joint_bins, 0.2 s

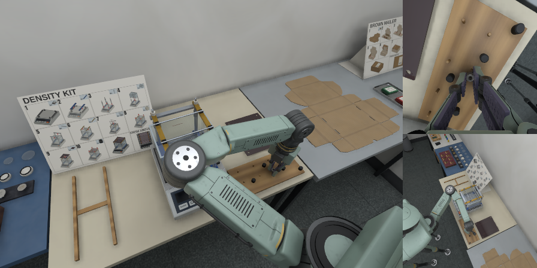R joints -26 105 83 133 75 84 -27, 476 -235 851, 0 0 -100, -99 -16 0, 12. Torso joints 606. Base. Camera 325 251 1542, 50 -41 -76, -62 -79 1

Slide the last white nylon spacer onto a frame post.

128 130 124 127 124 130 129 0 128 128 128 128
